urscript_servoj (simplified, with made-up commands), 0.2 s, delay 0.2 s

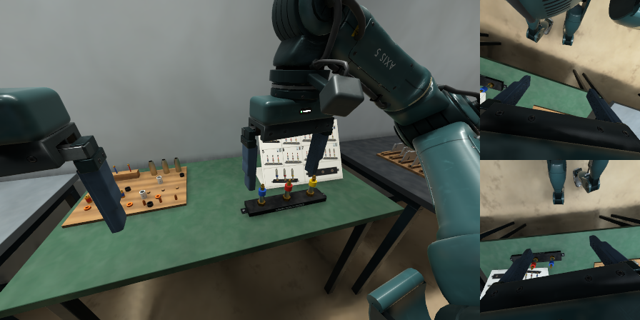R joints 114 48 -67 119 -54 115 -97, 300 -185 341, 0 0 -100, 0 100 0, 110. L joints 140 36 -91 115 -41 97 -97, 270 101 361, 0 0 -100, 0 100 0, 110. Torso joints 380. Base. Head -22 29. Camera 113 -33 494, 81 -32 -49, -37 -93 0
right: servoj([1.9821, 0.8383, -1.1684, 2.0738, -0.9338, 2.0096, -1.7007])
right: rq_move(0)
left: servoj([2.4386, 0.6210, -1.5841, 2.0156, -0.7187, 1.6953, -1.6928])
left: rq_move(0)
set_torso([0.380])
set_base([0.000, 0.000, 0.0000])
set_head([-0.3791, 0.5109])

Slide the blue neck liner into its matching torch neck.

right: servoj([1.9816, 0.8403, -1.1680, 2.0744, -0.9331, 2.0100, -1.7018])
left: servoj([2.4390, 0.6189, -1.5839, 2.0149, -0.7181, 1.6949, -1.6918])
set_base([0.063, -0.004, -0.2257])
